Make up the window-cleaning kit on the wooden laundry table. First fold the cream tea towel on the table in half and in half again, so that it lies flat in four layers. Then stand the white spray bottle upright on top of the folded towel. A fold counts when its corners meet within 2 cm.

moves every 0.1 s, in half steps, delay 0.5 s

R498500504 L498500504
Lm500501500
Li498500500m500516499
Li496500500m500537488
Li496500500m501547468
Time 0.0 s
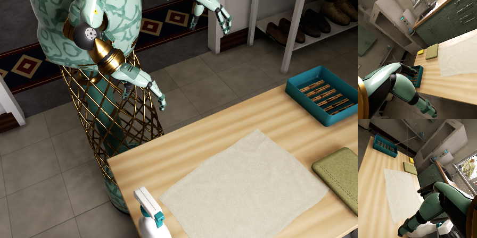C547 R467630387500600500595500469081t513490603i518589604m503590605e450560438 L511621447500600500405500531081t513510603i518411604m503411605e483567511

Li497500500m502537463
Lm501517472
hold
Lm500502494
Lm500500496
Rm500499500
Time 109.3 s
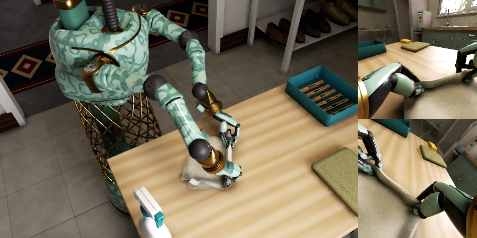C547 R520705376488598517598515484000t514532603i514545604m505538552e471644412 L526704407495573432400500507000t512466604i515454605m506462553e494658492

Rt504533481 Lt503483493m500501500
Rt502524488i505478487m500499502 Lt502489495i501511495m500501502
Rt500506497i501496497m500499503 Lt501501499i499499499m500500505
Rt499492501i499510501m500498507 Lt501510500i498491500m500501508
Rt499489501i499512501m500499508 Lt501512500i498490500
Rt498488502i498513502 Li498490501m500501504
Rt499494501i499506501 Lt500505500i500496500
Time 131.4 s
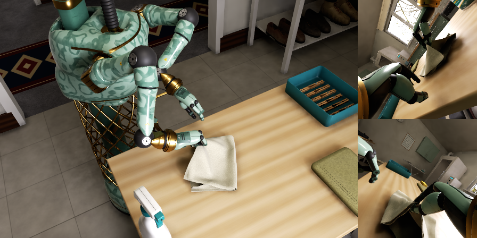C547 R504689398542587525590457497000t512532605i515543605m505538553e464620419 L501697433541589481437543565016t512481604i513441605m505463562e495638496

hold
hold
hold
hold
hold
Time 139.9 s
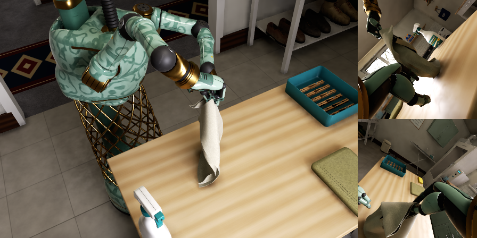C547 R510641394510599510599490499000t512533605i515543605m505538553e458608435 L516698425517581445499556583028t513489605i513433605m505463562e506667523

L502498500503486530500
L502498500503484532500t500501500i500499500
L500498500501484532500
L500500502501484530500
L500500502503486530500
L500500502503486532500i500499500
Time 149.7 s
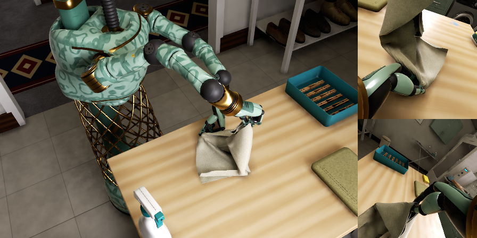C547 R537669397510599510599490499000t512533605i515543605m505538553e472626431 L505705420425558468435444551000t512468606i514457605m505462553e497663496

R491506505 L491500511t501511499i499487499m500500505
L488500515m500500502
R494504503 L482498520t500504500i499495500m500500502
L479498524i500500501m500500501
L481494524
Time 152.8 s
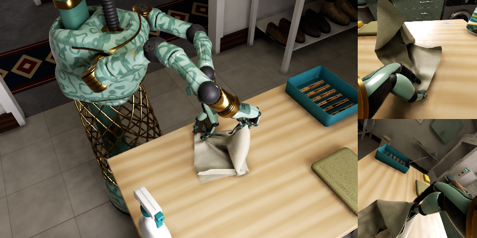C547 R536671398510599510599490499000t512533605i515543605m505538553e472625433 L501704421444579474426467558010t513477604i513445605m505463562e501658502

L516522502
L504526502
R496498504 L500522504
L497514506
L495500506
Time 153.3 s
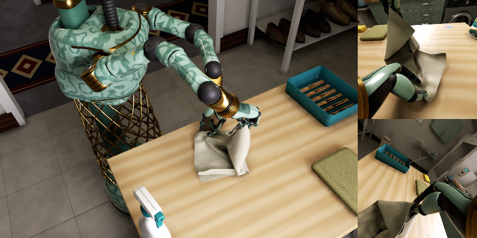C547 R536671398510599510599490499000t512533605i515543605m505538553e472625433 L509700420445579475426467558010t513477604i513444606m505463562e500657499

L497478508
L499458514t500502500i499498500
L503454532
L507462549t500503500i500497500e524488543
L511472553e522496544
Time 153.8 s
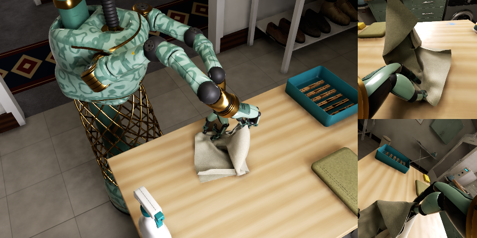C547 R535671398510599510599490499000t512533605i515543605m505538553e472625433 L510704420445579475426467558010t513477604i513445605m505463562e499659499

L509480547e514498538
L503488530e508500519
hold
hold
hold
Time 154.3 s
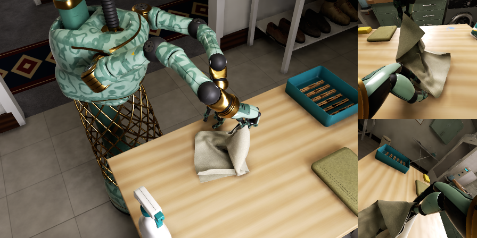C547 R535671398510599510599490499000t512533605i515543605m505538553e472626433 L512695428445580474425468558014t513479604i513442606m505463563e504654508

hold
hold
L498500502
L500500502
hold
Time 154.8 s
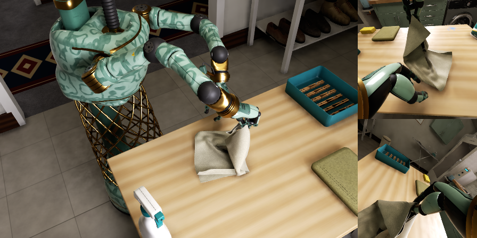C547 R535671398510599510599490499000t512533605i515543605m505538553e472626432 L513693431445579475426467558015t513480604i513441606m505463563e506654511

L498500502
hold
hold
R495498506506512499500 L503490506492492497500t500502500i500498500
R497496510512524497500 L507480507486484495500t500503500i500497500
R497494512514530497500 L509476509484480494500t500503500
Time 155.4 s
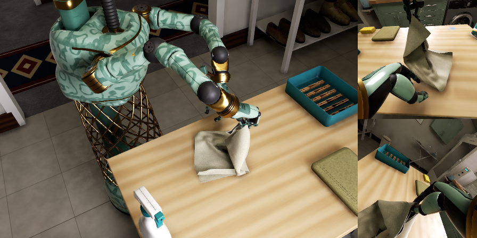C547 R535671398510599510599490499000t512533605i515543605m505538553e472626433 L513693431445579474426467558015t513480604i513441606m505463563e505654511

R495494510516530498500 L511478507485480492500t500503500i500497500
R495494508516530498500e499490508 L512478505485482492500t500503500
R497496508514530497500e495484506 L510478505486482495500t500504500i500497500e504502519
R497496510514528497500e493486507 L510478505486482495500
R495496510514528497500e493492505 L509478507485482492500t500503500i500497500
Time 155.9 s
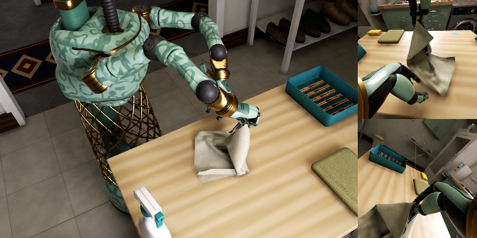C547 R536670399514598517597489480000t512533605i515543605m505538553e471624436 L516689431452578461418475552019t513482604i513439606m505463563e507653516

R495494508514530497500e493492505 L509478507485482492500
R495494508517530496500e493492505 L510478505485482492500t500503500i499497500
R495496510517528496500e495492506 L512478503485482492500
R495496510514526497500e496492504 L510480503486482495500i500498500
R497498506508516499500t503520492e493490491 L504488504492488497500
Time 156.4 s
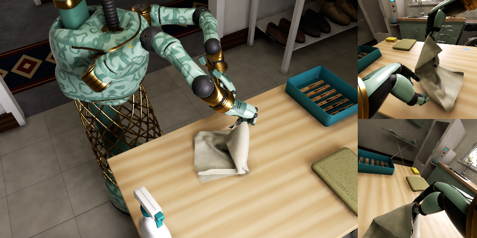C547 R536669401521594525589492455000t512533605i515543605m505538553e469620439 L519684432464575445410486541025t512486604i513435606m505463563e508652522

R498500502502506500500e490490479
Re489490473
R496498502502504500500e490492477 L500498500498498498500t500502500i500498500
R495496506508514499500e495496493 L504490502492492495500
R495496508510520497500 L506484505488488495500
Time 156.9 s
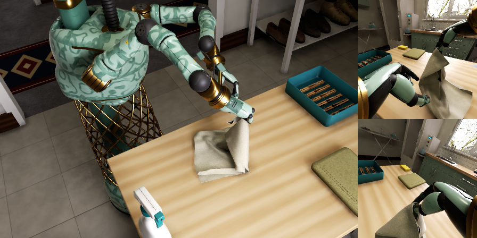C547 R536668403531590531575497434000t511533605i515543605m505538553e466615441 L523678432477569431404495527029t512489604i513432606m505463563e508652524

R497496506506514497500 L504490504492492497500
hold
L498500502
R496502502
hold
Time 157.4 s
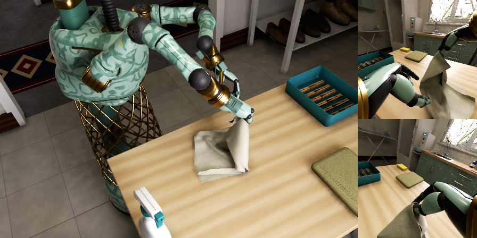C547 R535667404535588532568500427000t511533605i515543605m505538553e462612438 L524676432484566426402500521031t512491604i513430606m505463563e508653525

hold
hold
R500500504498488502500 L494494495501494488500i500501500
R502500504494474503500 L491490489502490478500t501499500i500499500
R500500502492468503500 L489488485502490476500t500495500i500504500m500500499
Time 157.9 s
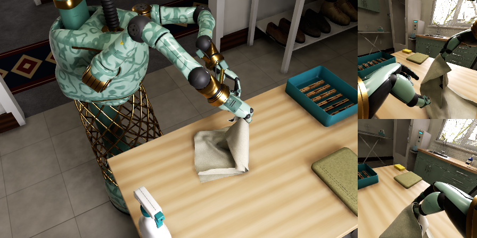C547 R536667404536588532567500426000t511533605i515543605m505538553e462612439 L524676432484566426402500521031t512491604i513430606m505463563e508653525

R500498502492468503500 L489488485502490476500t500498500i500502500m499500500
R500500504492468503500 L489486487500488476500t500494500i500505500m500500499
R500500504492468501500 L491486487500488476500t500501500i500501500m500500501
R502498504492470501500 L491488487503490474500t500501500
R502498504494470503500 L491488487503490474500t500501500
R501500506494468503500 L489488487500490476500e488488463
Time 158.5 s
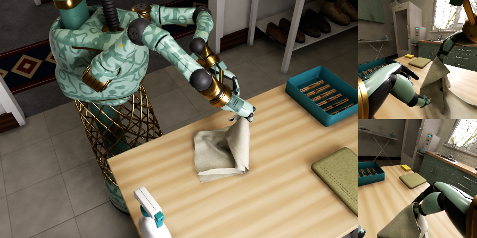C547 R536667404527590534580498440000t511533605i515543605m505538553e463613434 L523674429499568427402514515029t513489604i513432606m505463562e508651520

R501500506492468501500 L489486487500490476500i500501500m500500499e486478464
R501498506492470501500 L489488489502490476500t500499500e482472462
R501498508492470503500 L491488489502490476500e480476462
R501500508492468503500 L491488487500490476500t500499500i500501500e476478459
R499500508492468501500 L491488487500488476500e472476459
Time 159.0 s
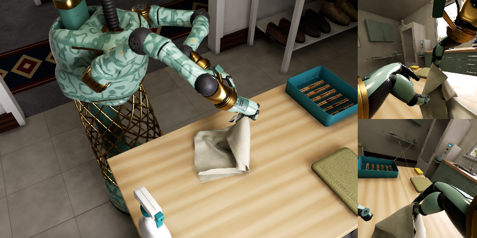C547 R537667404514593534594498467000t511533605i515543605m505538553e465617427 L522670425522567429407537505027t512488604i513434606m505463563e505649510

R499500506494470501500 L491488487502488476500t500495499i500505499e470482459
R499500506494472503500 L491488489502490476500t500499500i500501500e472488463
R495502506496482502500 L494492495t500499500e482494478
L498498502500498496500
L498500504
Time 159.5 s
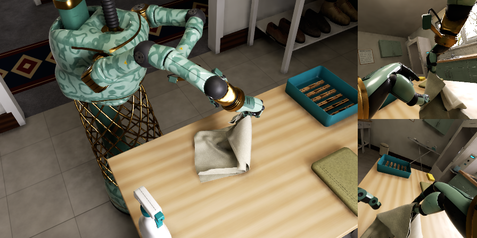C547 R538667405502596529600499497000t511533605i515543605m505538553e468624421 L521667421544560433418557497026t513487604i513435606m505463562e499641500

hold
hold
hold
L500502500
L501514488495504506500
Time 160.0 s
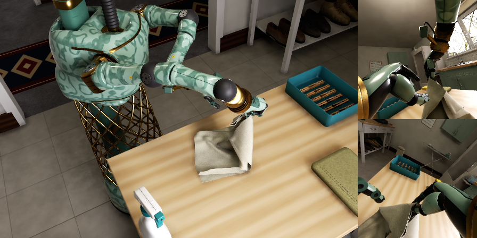C547 R538668405496597525599500513000t510534605i515543605m505538553e470633416 L520665419556554437427568493023t513485604i513436606m505463562e495639495

R493500507498500500500 L504526476493508511500
L507532471491510513500
L507532469491510513500e493526485
L509526471493508511500e490520483
L512520477495506508500e489516485
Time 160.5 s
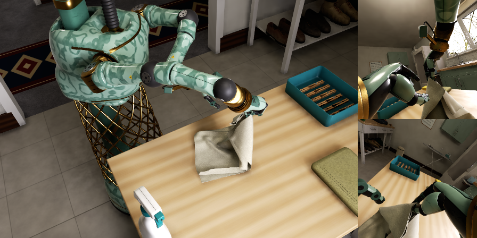C547 R538667405497597525599500513000t510534605i515543605m505538553e470633416 L520666417554554436425566493023t513485604i513436606m505463562e494640494

L516512486497504506500
L519502494498502502500
L519500496
L517500496
L510498499
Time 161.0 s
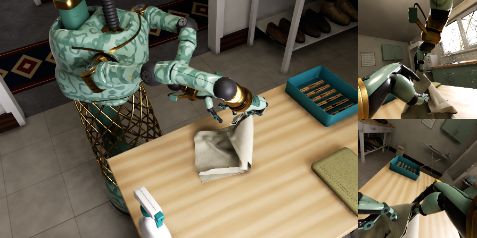C547 R538667405496597525599500513000t510534605i515543605m505538553e470632417 L523673409544555429419558495023t513485604i513436606m505463562e493646490

L502498504
hold
hold
hold
R491500505504508496500 L489492527t500504500i500496500
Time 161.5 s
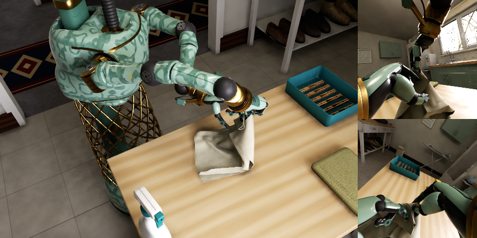C547 R538667405496597525599500513000t510534605i515543605m505538553e470632417 L528675405542555427418557495023t513485604i513436606m505463562e492648489

R490500503509518491500 L483486551
R487498507513524487500 L485486553500498504500t500506500i500495500
R485498505513528487500 L490490543497494508500t500503500
R486500501513530487500 L493496531497492512500t500503500i500497500
R486500499515530487500e474472495 L498498522497492512500t500502500
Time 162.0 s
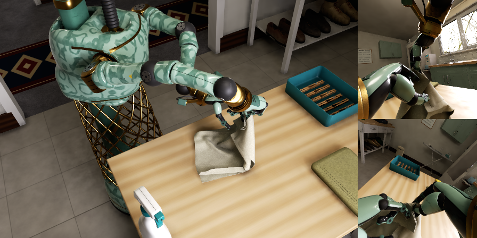C547 R538667405498596526599499511000t510534605i515543605m505538553e469630418 L527674407542555428418557495024t512486604i513435606m505463562e493646491

R486498497515530487500 L502498520497492514500
R486496499515530487500 L500498520497492514500t500502500i500499500
R486496501514530485500 L500498522497492514500
R486498501514530485500 L500498522497492514500i500498500
R488498501515528487500 L502498522497492512500
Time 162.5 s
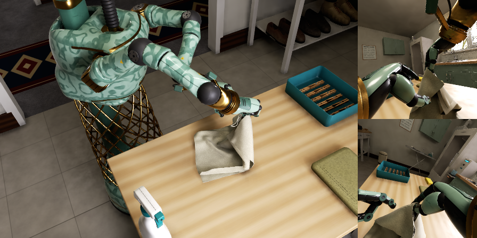C547 R536667405520590538597486481000t510534605i515542605m505538553e462616421 L525672418541556428414549489033t512491604i513429606m505463562e497642498

R488498501516528486500 L500496520497492512500t500501500
R488498503516530486500 L500498520497492514500
R486500503513528489500 L500498520497492512500
R490500503507516495500 L501498514497494506500
R498498504502506498500
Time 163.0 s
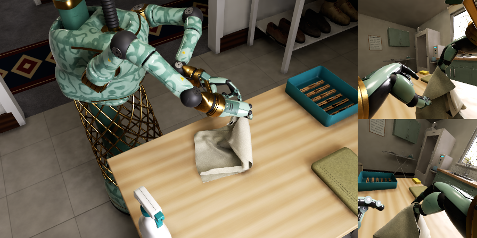C547 R534666404543580541585479452000t510534605i515542605m505538553e453610418 L526671423539559430409537481035t512493604i513428606m505463562e499640501

hold
R498500502
R498500502500500498500
R498500504
hold
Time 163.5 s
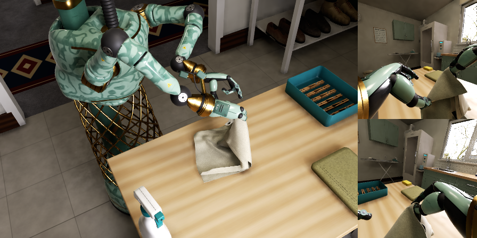C547 R533665404555574539575478437000t510534605i515542605m505538553e449608418 L526671426538560430408531476036t512494604i513427606m505463562e500640503

hold
L498500504
R495496508500498500500 L493498505498500496500t501502500i500498500
R490488517500494502500 L483494510498500484500
R485480525500492504500 L474490515497500474500t500503500i500497500
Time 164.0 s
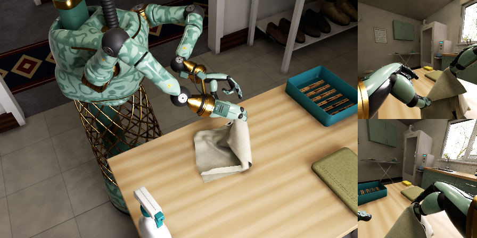C547 R533665404555574539575477437000t510534605i515542605m505538553e449608418 L526671426538561430408531476036t512494604i513427606m505463562e500640503

R485478527500492504500 L472490517497500470500
R487482527502492502500 L474492513497500470500t500503500
R487484527502492502500e477508468 L479496504497500472500t500502500
R490486523500492502500e479510468 L487502491497500474500e479504466
R490488517500494502500e488506481 L494506477499500474500e470502457
R493494513500496502500 L496504476498500480500e472502463
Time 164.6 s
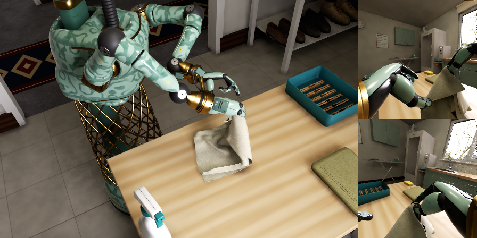C547 R531662407552575541578479441000t510534605i515542605m505538553e445606416 L523669428546553429413543475039t513496604i513425606m505463562e499639501

hold
hold
L500500504
hold
hold
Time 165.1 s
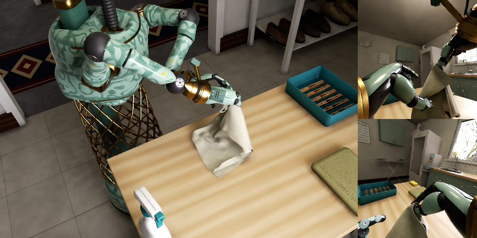C547 R528658412548576545582481446000t510534605i515542605m505538553e439606412 L519669425558538428427563474042t513498604i513424606m505463562e493639493

hold
hold
R498502504
hold
hold
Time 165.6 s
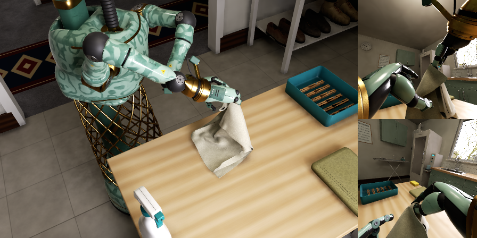C547 R528658413547576545582481446000t510534605i515542605m505538553e439606412 L519669424559536428428565474042t513498604i513424606m505463562e493639492

hold
Li500499500
Lt500502500i501497500m500500506
Lt500506500i504492500m499495522
Lt500510499i505490499m499475538
Lt500510499i505491499m500456536
Li504494499m501455521
Lm502468506
Lm501484500
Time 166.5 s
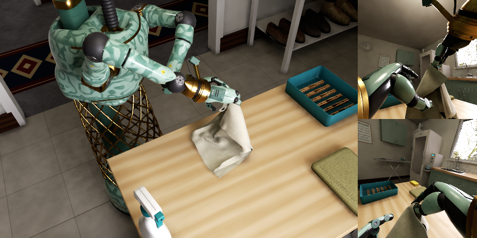C547 R528658413547576545582481446000t510534605i515542605m505538553e439606412 L519669424559536428428564474044t513499604i513422606m505464565e493639492

hold
hold
L511506489495498506500t500497501i500502501m500502500
L525512476489494511500t500493502m500502500
L529508473491494509500t500488503i500504502m500505501
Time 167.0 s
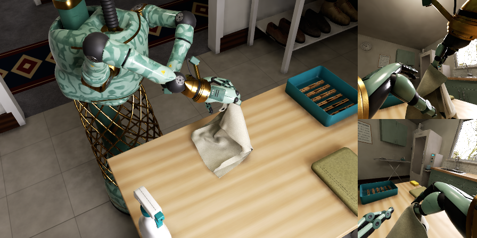C547 R528658413547576545582481446000t510534605i515542605m505538553e439606412 L519669424559536428428564474081t512510603i520412605m505415606e493639492

L527502473t500497500m500501500
L525496474498500502500t500496501m500502501
L520492480t500503499m500502500
L511486491t501500500i500497499m500501500
L500480500t500494501i500499500m500503500
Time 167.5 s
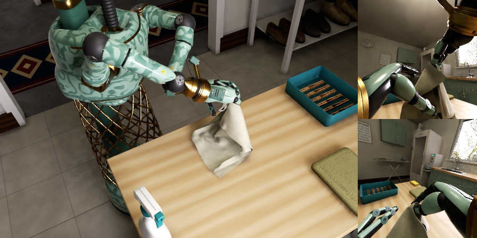C547 R528658413547576545582481446000t510534605i515542605m505538553e439606412 L524671419559536428426559468078t513505605i520414605m505413605e492643490

L495478506t500500499i500500499m500503499
L493480509t500499499m500504499
L493482511m500503500
L491484513t500498499i501502499m500504500
L491484513i501504500
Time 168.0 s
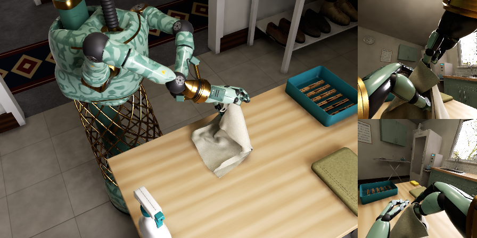C547 R528658413547576545582481446000t510534605i515542605m505538553e439606412 L528668414559536428425558468073t513502605i519417606m505416606e490644488

L492484515t500496500i500504500m500505500
L494484516t500498500i500502500m500501500
L494484516t500494500i500502500m500502500
L494484516t500497500i500503500m500503500
L496488516i500501500m500501500
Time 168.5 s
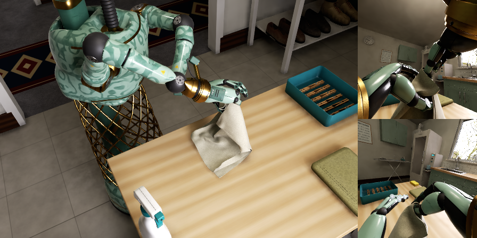C547 R528658413547576545582481446000t510534605i515542605m505538553e439606412 L527664416559536428425558468067t513500604i520419605m505421605e491640490

L497492510t500492500i500504500m500505500
Lt499500500i500503500m500501500
Lt500495500m500503500
Lt500503500m500499500
hold
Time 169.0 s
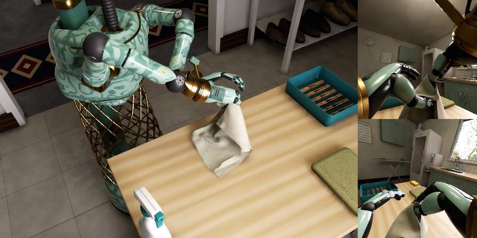C547 R528658413547576545582481446000t510534605i515542605m505538553e439606412 L526660420559536428425558468057t513495604i520424605m505425605e492636493

Lm500499500
hold
Lt500498500i500502500m500503500
L495500506t500496500m500502500
L493500505t500498500
L493498505t500498500m500501500
L491496505t500493500i500504500m500504500
L491496507t500495500i500505500m500505500
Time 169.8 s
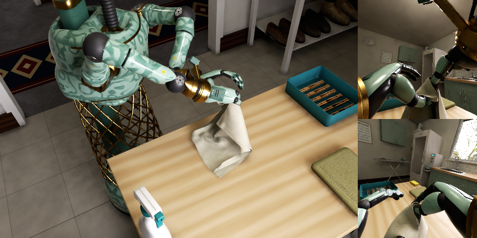C547 R528658413547576545582481446000t510534605i515542605m505538553e439606412 L526659420559536428425558468054t513494604i520427605m505427605e492636493

L491496507t500496500i500505500m500505500
L491496505t500496500i500505500m500505500
L491496505i500505500m500505500
L494500503t500496500i500505500m500505500
L494502501t500496500i500505500m500505500
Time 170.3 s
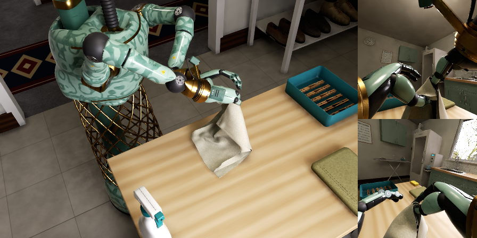C547 R528658413547576545582481446000t510534605i515542605m505538553e439606412 L524659421559536428425558468043t513487604i520431605m505432605e492635493

L494502501t500496500i500505500m500505500
L494502501t500496500i500505500m500505500
L494504501t500496500i500505500m500505500
L494504501t500496500i500505500m500505500
L494502501t500496500i500506500m500505500
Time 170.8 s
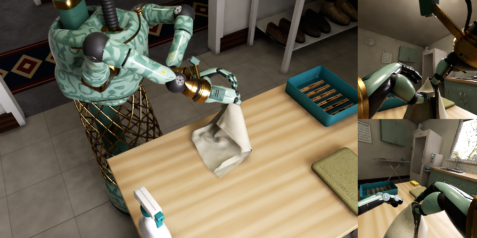C547 R528658413547576545582481446000t510534605i515542605m505538553e439606412 L523659421559536428425558468032t513483605i520438605m505438605e492634493

L494502501t500496500i500506500m500505500
L494502501t500496500i500505500m500505500
L494504501t499495500i500506500m500505500
L494504501t499495500i500506500m500505500
L494502501t500495500i500506500m500505500
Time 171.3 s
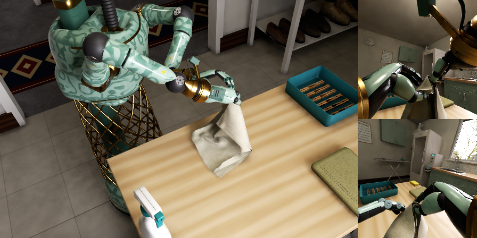C547 R528658413547576545582481446000t510534605i515542605m505538553e439606412 L521660421559536428425558468018t513477605i520446606m505447605e491635492

Lt500495500i500507499m500505500
L496500504t500495500i500507499m500506500
Lt500494500m500506500
Lt500493500m500506499
Lt501491497i498504498m500505497
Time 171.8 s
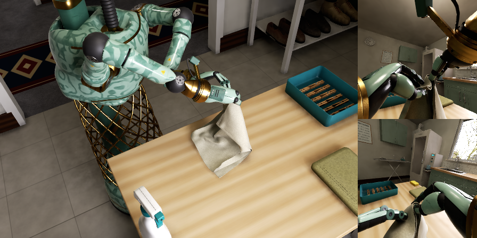C547 R528658413547576545582481446000t510534605i515542605m505538553e439606412 L520661420559536428425558468005t513471605i520454606m505453606e491636491

Lt502483494i497507497m499508495
Lt502477490i496510495m498512493
Lt503476490
hold
Ri503481491
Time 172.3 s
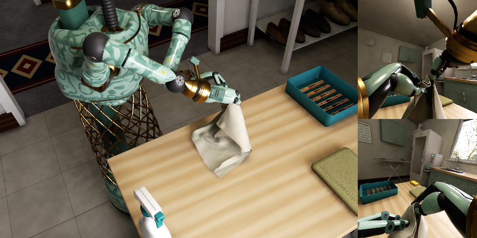C547 R528658413547576545582481446000t510534605i515542605m505538553e439606412 L520661420559536428425558468000t512469606i521460605m506458607e491636491

R500500502t504512495i501489495m500499503
R504500500t503502499i499500499m500498506
R504500500t503493499i499510500m500499506
R504500500t504497500i499507500m500500505
R504500500t504490500i499514500m500500502
R501496494t502494500i499506500m500500502
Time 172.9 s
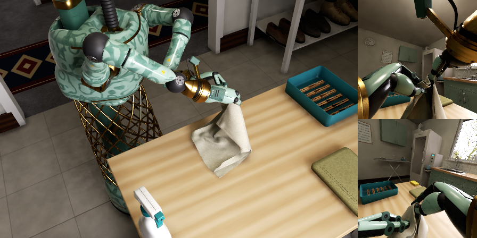C547 R528658412547576545582481446000t509533605i514542605m505538553e439606412 L520661420559536428425558468000t512469606i521462604m506459606e491636491

R494484479t501492499i500506500m500500502 L500496504
R487476467500502500500t500497500i500502500 L500492504502500502500
R482482458502508502500t499499500i500501500 L504488504503498508500e505500507
R477496451502514504500t500503500 L508486501505498515500
R471520451503522508500t500508499i500495499m500500499 L513484495506500523500
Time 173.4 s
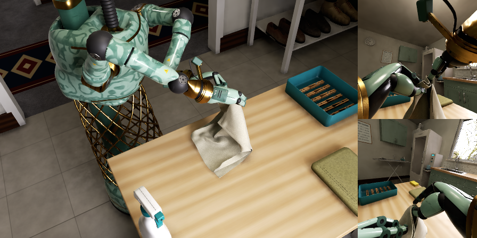C547 R530658411547576545582481446008t513525605i513554605m505537560e442606414 L520661420559536428425558468000t512469606i521462604m506459606e491636491

R467540452505530511500t500501500i500501500m500500501e494506481 L515480493507500529500
R466546454505534511500t500504499i501496499m499500500e493510473 L515480493509500531500
R470548461505530511500t500498500i500502500m500500501e488518461 L513484495507500529500
R474554479505522511500t500504499i500496499m500500499e466544420 L508490499504500517500
R481556494503516508500t501509498i501491498m500500497e454572397 L502494502501500506500
